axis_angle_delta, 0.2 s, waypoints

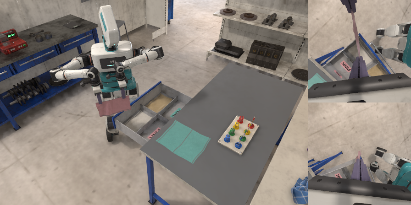R 446 -125 1012, 0 0 -100, -98 -17 0, 2. L 415 48 1011, 0 0 -100, -98 -17 0, 2. Base. Camera 1653 96 2052, -73 11 -67, 17 99 -2

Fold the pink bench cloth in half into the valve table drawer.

right position: -0.1 0.0 0.0; rotation: 0.05 -0.98 0.19 0.2; gripper: 0.2
left position: 0.0 0.0 0.0; rotation: 0.98 0.09 0.16 0.2; gripper: 0.1
base: 1.0 0.1 6.8
